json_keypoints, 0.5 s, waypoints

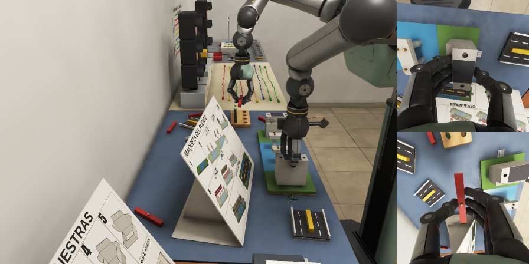R 490 -176 184, 0 0 -100, -98 21 0, 8, tips 0 -16 145, 23 10 146, 0 10 147, -23 10 146. L 380 191 115, 0 -1 -100, 11 99 -1, 34, tips 0 27 145, 23 -25 146, 0 -25 146, -23 -25 146. Base. Camera 678 1082 636, -1 -90 -43, -100 2 -3
{"right": {"points": [489.4, -175.8, 304.5, 503.3, -178.6, 184.5, 475.8, -172.6, 184.5], "thumb": [0.0, -16.0, 144.9], "index": [23.0, 10.0, 146.5], "middle": [0.0, 9.9, 146.6], "ring": [-23.0, 10.0, 146.5]}, "left": {"points": [380.3, 192.1, 235.2, 383.4, 218.0, 115.0, 377.3, 164.5, 115.4], "thumb": [0.0, 26.7, 144.6], "index": [23.0, -25.4, 146.0], "middle": [0.0, -24.8, 146.3], "ring": [-23.0, -25.0, 146.0]}, "base": [0.0, 0.0, 0.000]}

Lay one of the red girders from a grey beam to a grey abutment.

{"right": {"points": [489.4, -175.8, 304.5, 499.3, -177.7, 184.5, 479.7, -173.5, 184.5], "thumb": [0.0, 4.1, 135.8], "index": [23.0, -0.2, 142.3], "middle": [0.0, -2.9, 140.8], "ring": [-23.0, -0.1, 142.3]}, "left": {"points": [380.1, 192.2, 230.1, 382.5, 210.7, 109.9, 378.1, 171.8, 110.2], "thumb": [0.0, 7.2, 138.4], "index": [23.0, -16.6, 143.7], "middle": [0.0, -10.2, 141.6], "ring": [-23.0, -14.4, 143.1]}}
